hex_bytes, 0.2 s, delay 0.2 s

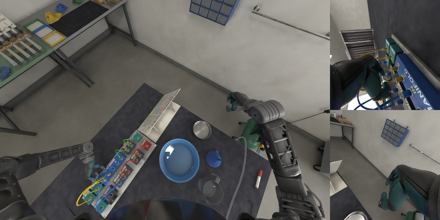R 348 566 253, -16 99 4, 24 0 97, 12, tips 17 28 107, 17 66 107, 7 44 74, -10 41 66. L -410 838 -139, 75 53 -39, 46 0 89, 10, tips 17 -29 107, 18 -65 108, 6 -43 74, -10 -41 66. Base. Head 0 69. Camera 947, 0 93 36, 100 0 0

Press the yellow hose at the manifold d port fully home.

800800800800800800E128008008008008008008008008008008008008097F987B800800800F3B8077E67F38088287F48008008008007FE7F3800800800800800
